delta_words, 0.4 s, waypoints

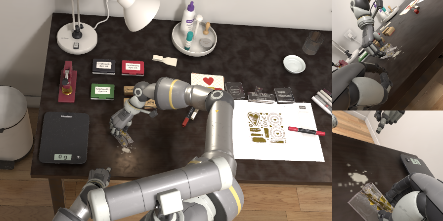R 26 1587 964, 0 100 -2, -76 -1 -65, 4, tips 13 33 102, 18 50 104, 4 50 105, -11 47 102, -23 49 92. L -26 1564 742, 3 98 17, -14 18 -97, 0, tips 27 -66 79, 24 -92 102, 4 -34 54, -8 -32 50, -18 -32 46. Camera 2360, 10 82 56, 99 -12 0

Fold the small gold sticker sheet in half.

R right 4 up 13 near 4 tipaway 4 cw 10 tipright 4 close 4t500505499i500496499m500496499r500498500l500498500 L down 1t500500500i500500500m500500500r500500500l500501501
